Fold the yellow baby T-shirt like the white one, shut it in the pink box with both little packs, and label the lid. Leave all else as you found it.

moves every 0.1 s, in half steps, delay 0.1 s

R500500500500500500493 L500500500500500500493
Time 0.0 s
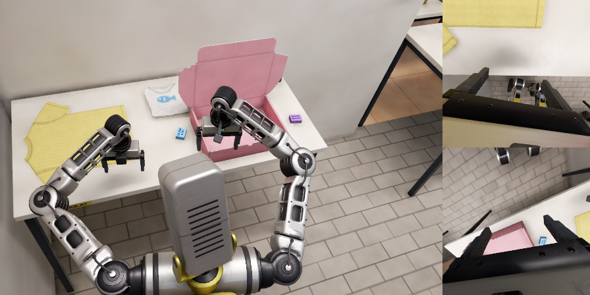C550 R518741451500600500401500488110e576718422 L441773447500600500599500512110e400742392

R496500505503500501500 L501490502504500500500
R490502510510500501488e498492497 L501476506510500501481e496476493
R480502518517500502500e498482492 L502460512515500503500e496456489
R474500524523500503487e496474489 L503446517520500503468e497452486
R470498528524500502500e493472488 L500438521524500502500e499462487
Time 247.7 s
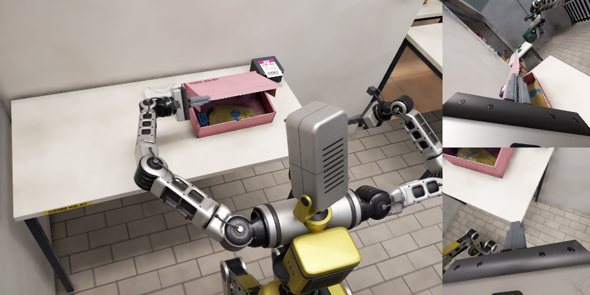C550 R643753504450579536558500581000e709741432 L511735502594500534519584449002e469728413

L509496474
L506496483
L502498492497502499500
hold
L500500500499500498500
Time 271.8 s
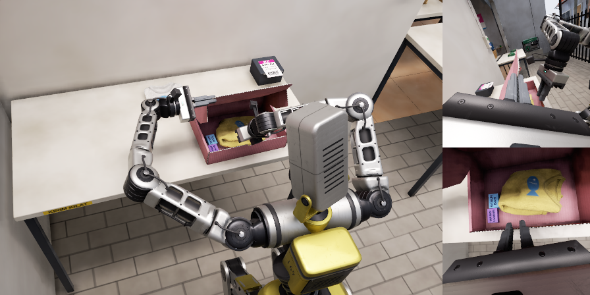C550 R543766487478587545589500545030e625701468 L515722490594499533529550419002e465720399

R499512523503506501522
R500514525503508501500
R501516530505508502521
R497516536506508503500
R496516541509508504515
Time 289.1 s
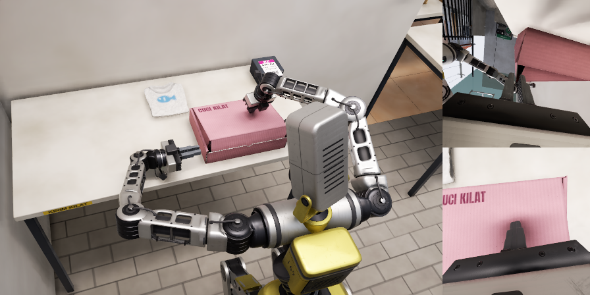C550 R553768524484594530589500546000e626711474 L504769471594501535465501594010e458747384

L475488493
R502510503 L487494498
L496498500
hold
hold
hold
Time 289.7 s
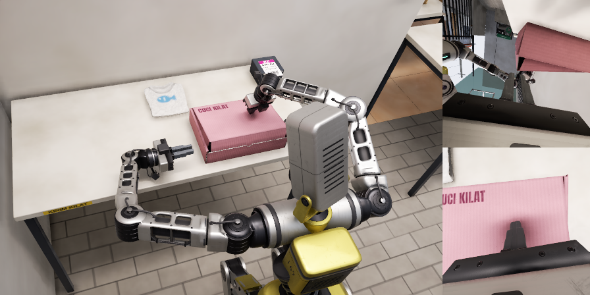C550 R553768524484594530589500546000e626711474 L498766470594501535465501594010e458746382

hold
hold
L501502502
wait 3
R502508503
R502510503
R502514503
R502516503
R502514503
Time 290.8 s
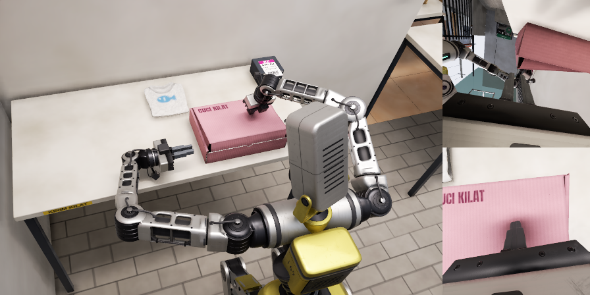C550 R553769523484594530589500546000e626711475 L498766470594501534466501594010e458746382

R502514503
R501514502
R501512502
R501512502
R501512502
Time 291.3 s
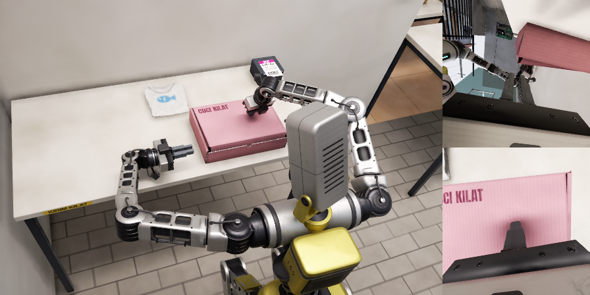C550 R553771523484594530589500546000e626712475 L498766470594501534466501594010e458746382

R499512503
R499510503
R500510504
R500510504
R500510504
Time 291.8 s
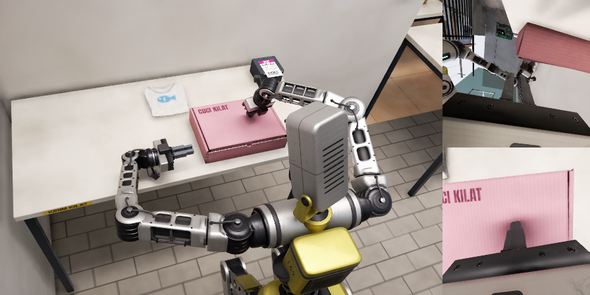C550 R553773523485594530589500546000e626713475 L498766470594501535465501594010e458746382

R501506502
R501506502
hold
hold
R501506502
R501510502
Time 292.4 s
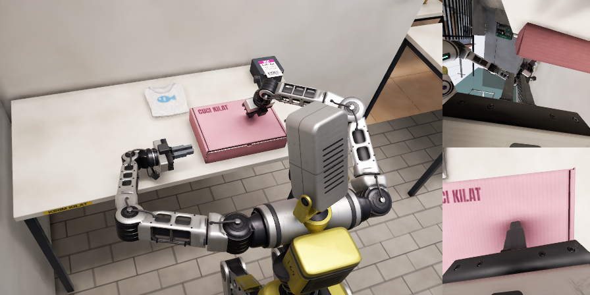C550 R553774523484594530589500546000e626713475 L498766470594501535465501594010e458746382

R501512502
R501510502 L501500502
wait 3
R501504502
R501500502
R502492503
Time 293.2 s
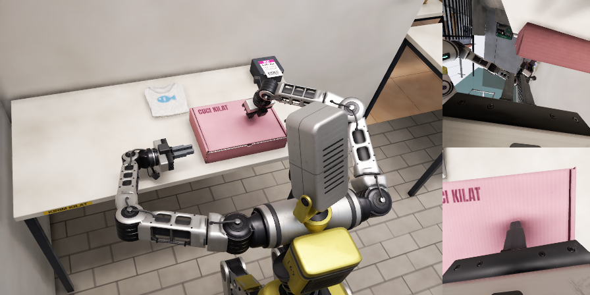C550 R553774523484594530589500546000e626713475 L498766470594501535465501594010e458746382

R502484503
R505474504
R507468508
R510466510
R513468511
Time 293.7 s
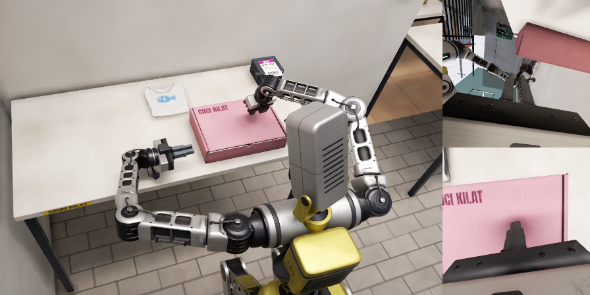C550 R554769524485594530589500546000e627712475 L498766470594501534466501594010e458746382

R513474511
R512484509
R507492505
R501498502
hold
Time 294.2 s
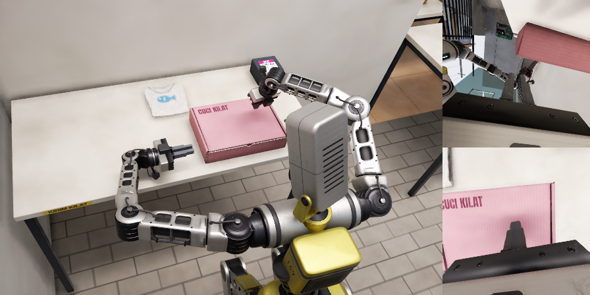C550 R557764527485594530589500546000e628710474 L498766470594501535465501594010e458746382

hold
B501500500
B510500500
B524500500
B535500500
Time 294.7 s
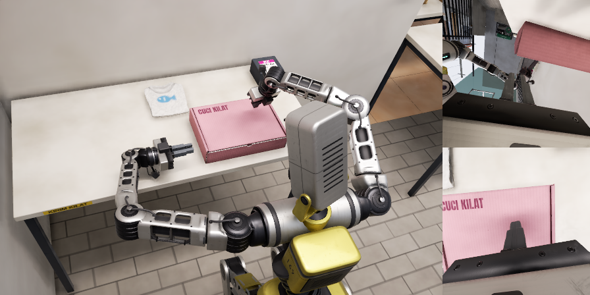C550 R556763529485594530589500546000e628710476 L498766472594501535465501594010e458746384

B535500500
B524500500
hold
hold
L501498497500500500500
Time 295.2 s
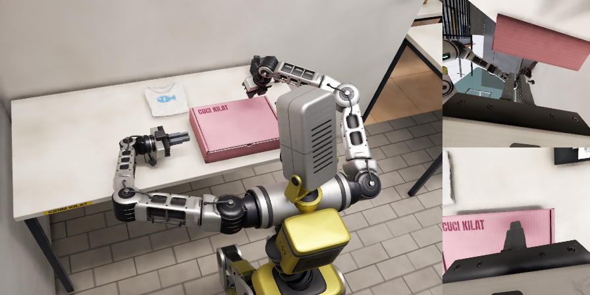C550 R553764541485594530589500546000e624710489 L494766484594501534466501594010e454746397

hold
hold
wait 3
R500498500e499506498 L500498500e499506498
Re498510497 Le500512496
Re497514495 Le500518496
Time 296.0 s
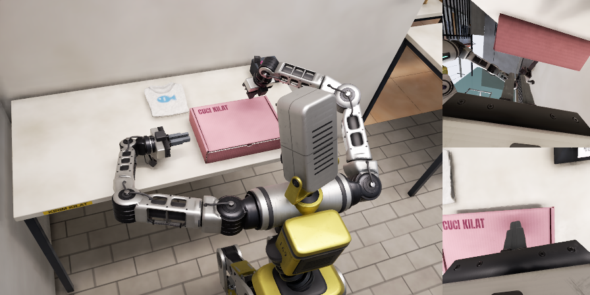C550 R553764541485594530589500546000e624710488 L494766484594501534466501594010e454746396

Re497518495 Le500520496
Re496522493 Le499524494
Re493524492 Le499528494
Re493528492 Le499530494
Re491530492 Le499532494
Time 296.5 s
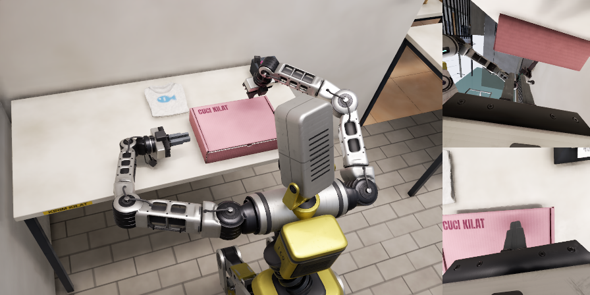C550 R553764541485594530589500546000e623716487 L494766484594501534466501594010e454752395

Re491530492 Le500534496
Re490530490 Le500534496
Re488528491 Le501532497
Re488528491 Le499530498
Re489526493 L500500500e500526500
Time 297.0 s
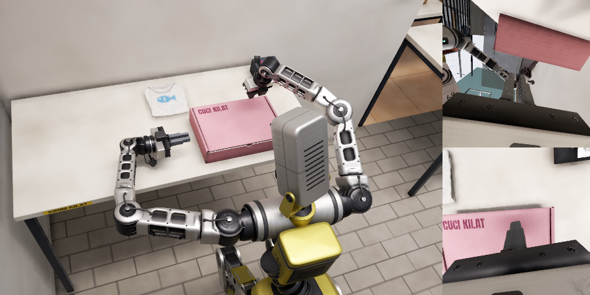C550 R553764541485594530589500546000e620724484 L494766484594501534466501594010e454761394

R500502500e490524494 Le500524500
Re490518494 Le500520500
Re493514495 L500502500e500514500
Le500510500
hold
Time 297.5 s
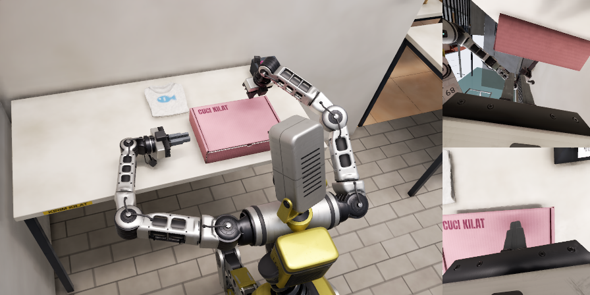C550 R553764541485594530589500546000e618729483 L494766484594501534466501594010e454767394

hold
hold
hold
R508500509505496497500
R516498516509492492514
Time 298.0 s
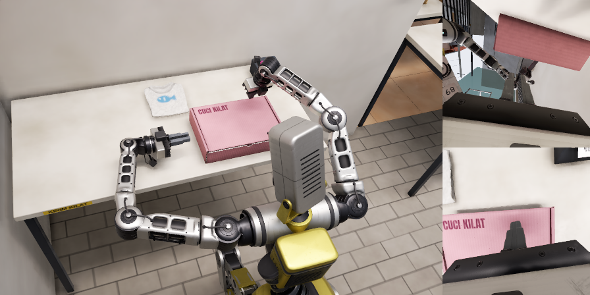C550 R553764541485594530589499546000e617730482 L494766484594501534466501594010e454768394

R524494523515488489506
R528492525520484486507
R532492528522482485500
R533494530522482485500
R530494529523484487500
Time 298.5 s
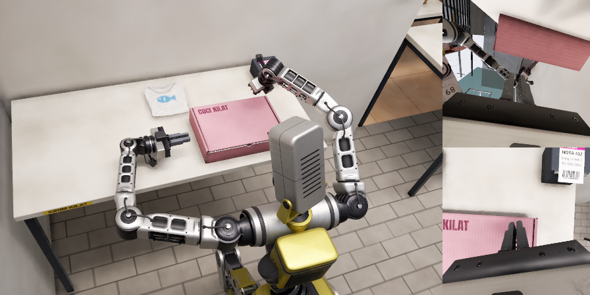C550 R560762547490589544581481556004e622728482 L494766484594501534466501594010e454768394

R530494529522484485504
R527494528522484485500
R526494529522482485503
R526494529522482485500
R525496527522484485500
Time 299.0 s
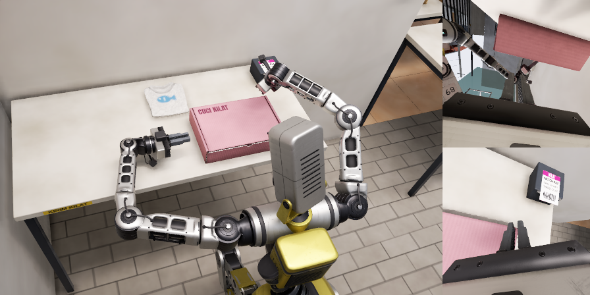C550 R568760555493580560567459562008e630726482 L494766484594501534466501594010e454768394

R524498526522484485500
R525500527520482486503
R522500527520482486500
R521500525522484485500
R520502523523484487500
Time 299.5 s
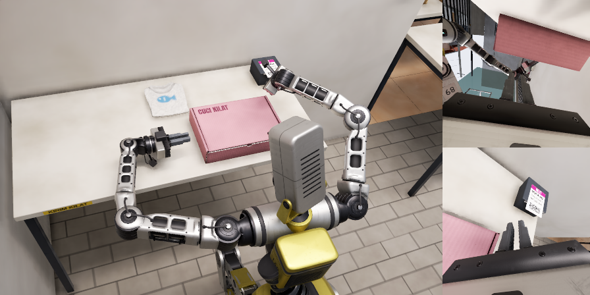C550 R574760562493568573550439561011e637726482 L494766484594501534466501594010e454768394

R521504525522482485503
R519502526522482485500
R516502523522484485500
R515504522520484486500
R516506521520484486503e531518506
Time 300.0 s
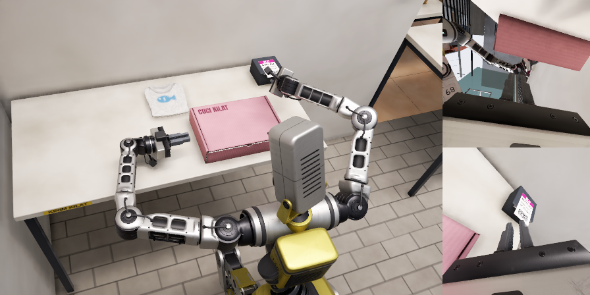C550 R579760569489553584532422553014e645727482 L494766484594501534466501594010e454768394

R516508521523482487500
R514508520523482487500
R512506516522484485500e527522508
R512508516522484485503e531532510
R510510517522482485500e528530509
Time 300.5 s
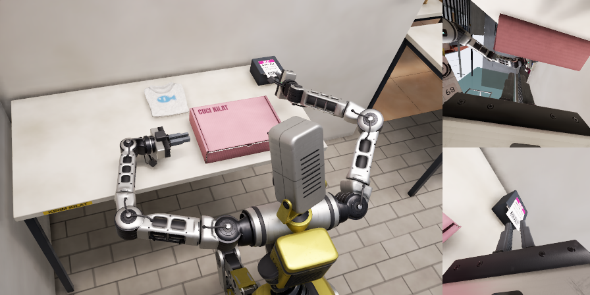C550 R583762574480537591513409540020e652732484 L494766484594501534466501594010e454768394

R510510517522482485500
R510508517520484486500
R508512518520484486506
R508524523516488491500e519544512
R514540529509492495500e514554517
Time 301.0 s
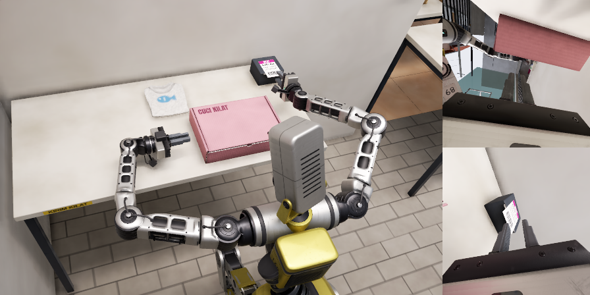C550 R585765579470523593495403522026e659739485 L494766484594501534466501594010e454768394

R513540527e505540513
R509530520502500499500e499526510
R503516510e497514506
R499506503500500500505e498502501
hold
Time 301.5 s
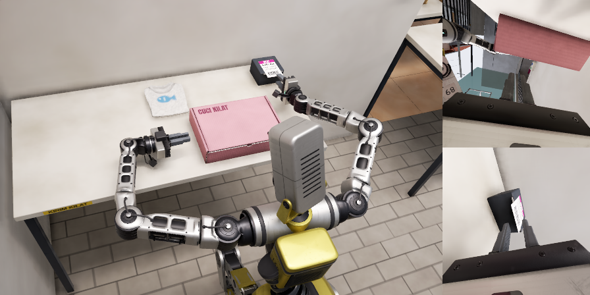C550 R588773584469521593493402520026e660748488 L494766484594501534466501594010e454768394

R500500500
hold
R500500500500500500505
R500500500500500500505
R500500500500500500497
hold
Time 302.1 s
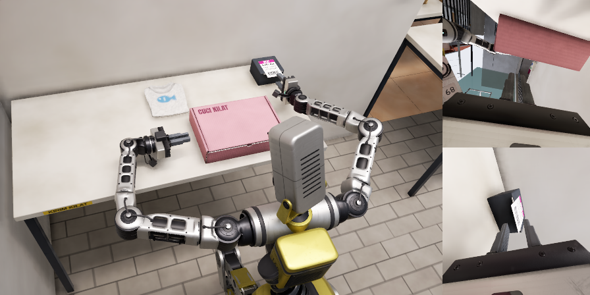C550 R588773584468521593493402520031e660748488 L494766484594501534466501594010e454768394

hold
R497502506
R494504515503500501500
R491504521505500502500
R493502525505500502503
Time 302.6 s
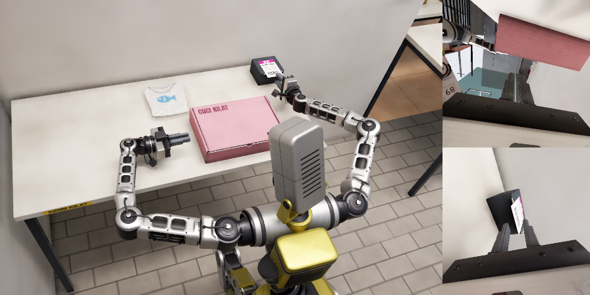C550 R587774586468520593494402519028e659749489 L494766484594501534466501594010e454768394

R491504526504500502500
R490502524504500502495
R493502520503500501500
R494502515503500501493
R496502509
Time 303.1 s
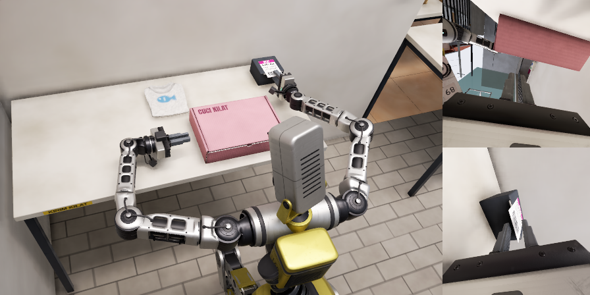C550 R585774592468516593495401515022e654753492 L494766484594501534466501594010e454768394

R497502506
hold
hold
hold
R500500500500500500478
hold
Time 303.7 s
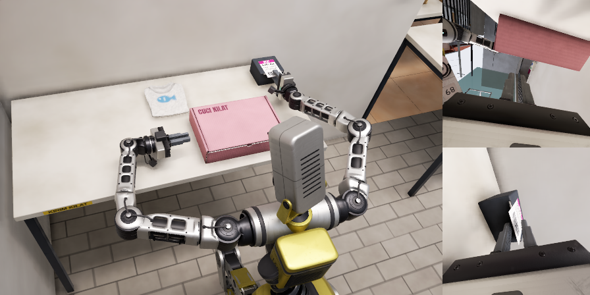C550 R584775593468515593495401515022e653754492 L494766484594501534466501594010e454768394

hold
hold
hold
hold
R502502499495500498500
R503498501492500498500
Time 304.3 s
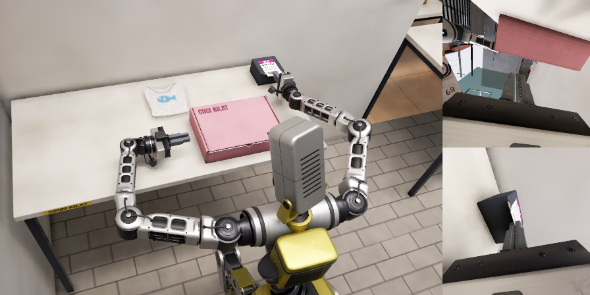C550 R584774593468515594495401514000e653754492 L494766484594501534466501594010e454768394

R501494502491500496500
R501490502489500497500
R501486502489500497500
R502486503489500497500e488476495
R502486503488500495500e489482497
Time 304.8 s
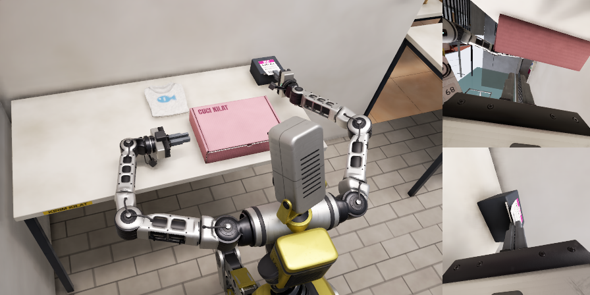C550 R584772594468524592492403522000e650747491 L494766484594501534466501594010e454768394

R501488502488502495500e488482495
R499488498491500496500e491486496
R497488499495500498500e495492498
R500492500497500499500e497496499
R497498499
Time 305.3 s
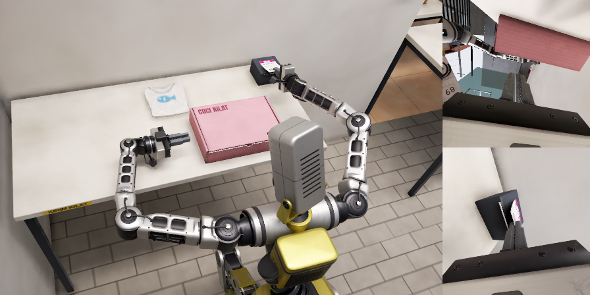C550 R584769594469532590489405531000e648743490 L494766484594501534466501594010e454768394

hold
hold
R500494500498500501500
R501490502497500499500
R499482503
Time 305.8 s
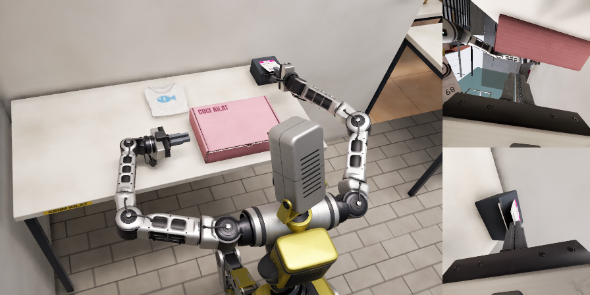C550 R584768594469533589489406532000e647743490 L494766484594501534466501594010e454768394

R498478501
R501474497503500501500
R502472495504500502500
R501472493505500502500
R499472489505500502500
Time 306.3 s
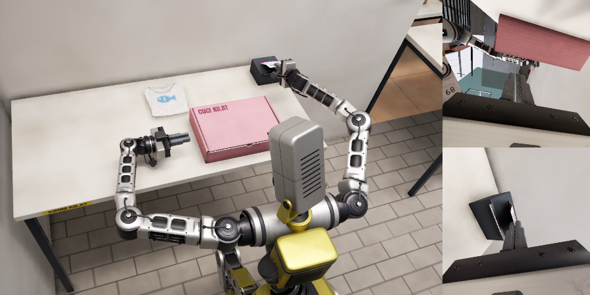C550 R584762594469533589490405531000e647741489 L494766484594501534466501594010e454768394

R498476485506500503500
R496480481506500503500
R497484483505500502500
R498486485505500502500
hold
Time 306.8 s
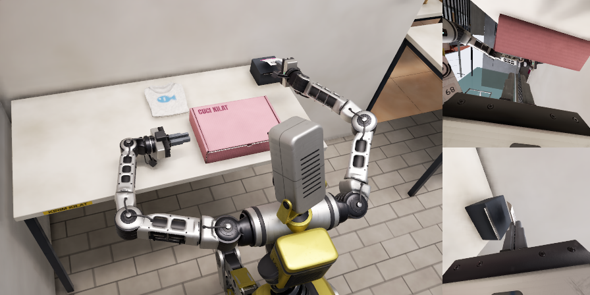C550 R583756590469527591491404526000e651739487 L494766484594501534466501594010e454768394

hold
hold
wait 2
R500502500
hold
hold
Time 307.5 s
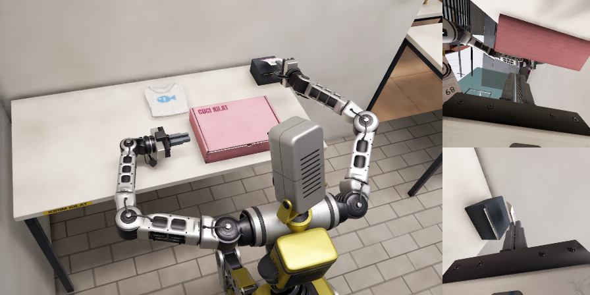C550 R583755589469526591492403524000e652739487 L494766484594501534466501594010e454768394

hold
R491498489 L505496504497500506500
R481496474 L509494508494500515500
R470494459 L513492511494500522500
R466496452e498482492 L515492514491500526503
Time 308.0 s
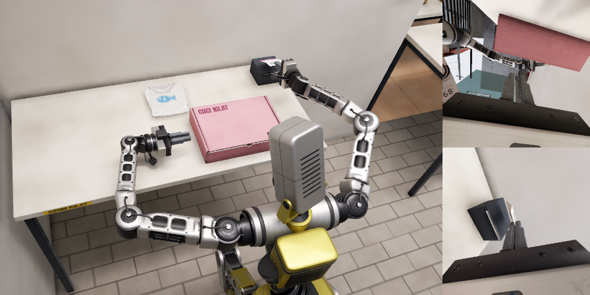C550 R581755586469526591492403524000e652738487 L495766485594506534466501594010e454767394

R465496446 L519490517489500529500
R466496444 L521492516489500529495
R467496445 L519492517489500529500
R465496446 L519492517491500528500
R465500446 L520492519491500528500
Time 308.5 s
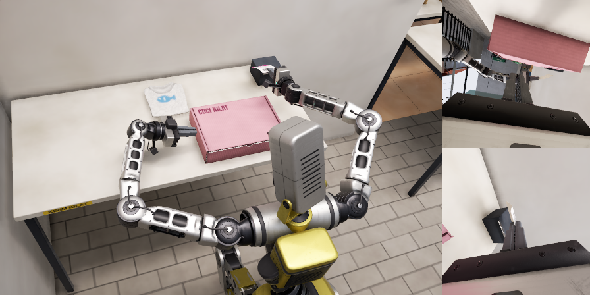C550 R572754572469525591492403524000e651734485 L500764489589533532466501594006e455761401

R467500445 L519494517489500529500
R468502443 L518494515489500529500
R469504442e484482493 L518494515491500528500
R471504441 L519498517490500526500
R474504441 L519498517490500526504e523458533
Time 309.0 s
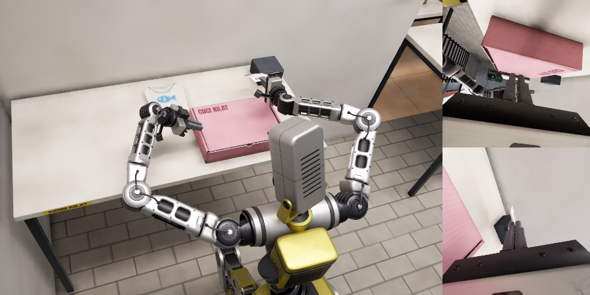C550 R563754557469526591492403524000e648731484 L505762493576558528466501594006e458752410

R473504444 L521498516491500528504
R473504444 L521496516491500528496
R476504442 L521498516490500526500
R478506441 L521500516490502526500
R477506439e476482490 L519498517491502526500
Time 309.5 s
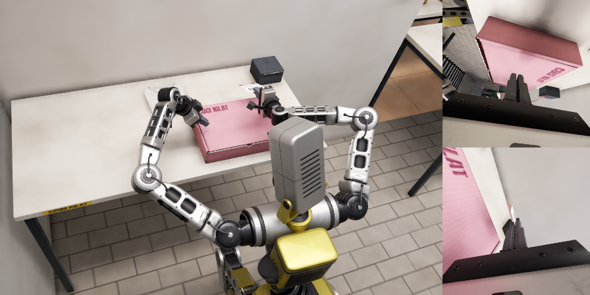C550 R556755541469526591492403524000e644727482 L510761498559578521466501594003e465742419

R477508439e471480489 L519498517491500526495
R479510438 L521498516492500523500
R482512439 L523498517494500517500
R482512439 L524498518
R482510439 L524498518499500503500
